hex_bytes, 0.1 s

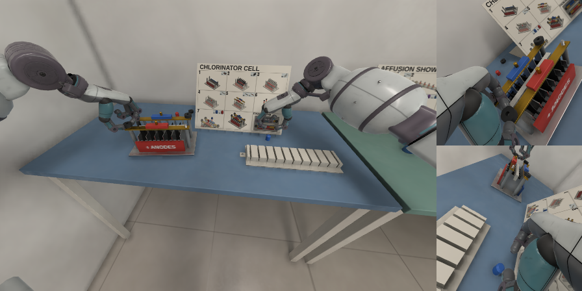R 227 358 530, 0 100 0, -99 0 17, 19, tips 25 31 133, 25 86 135, 9 54 93. L -340 301 462, 1 100 0, -45 0 -89, 12, tips 24 -35 134, 28 -78 135, 9 -56 87. Camera 414, 0 65 76, 100 0 0

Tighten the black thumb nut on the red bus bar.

800800800800800800D70800800800800800800800800800800800800800800800FFF7E17F6803813806805800800800
